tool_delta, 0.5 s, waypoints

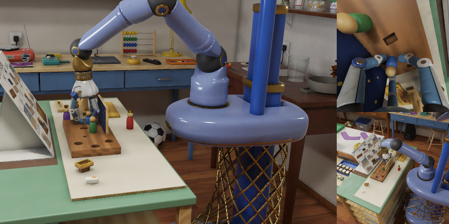R -266 473 1423, 7 100 2, -74 4 67, 31, tips 0 -24 146, 19 12 145, -22 11 146. Base. Camera 521, 1 29 96, 100 -4 0

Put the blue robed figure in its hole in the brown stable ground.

R500499484499501499506t500498500i505502501m498502501 B500500500
